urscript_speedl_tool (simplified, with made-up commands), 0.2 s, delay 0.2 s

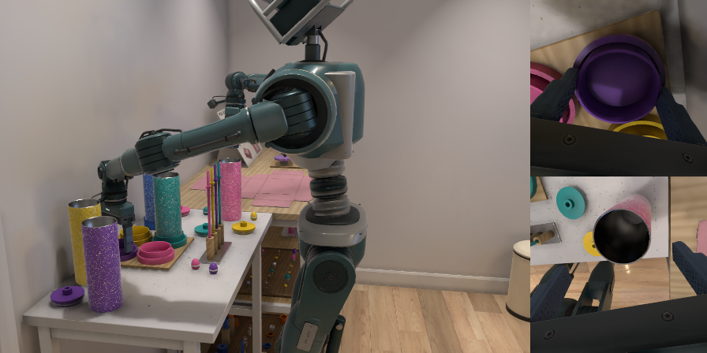R -107 329 1678, -6 98 -18, 10 18 98, 110. L -409 542 1331, 0 100 -1, -77 1 64, 83. Base. Camera 587, 0 25 97, 100 0 0

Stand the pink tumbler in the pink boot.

right: speedl(in_tool([0.014, 0.007, 0.017, -0.20, -0.07, -0.23]), a=5)
right: rq_move(0)
left: speedl(in_tool([0.000, 0.000, 0.000, 0.00, 0.00, 0.00]), a=5)
left: rq_move(92)
set_base([0.000, 0.000, 0.00])
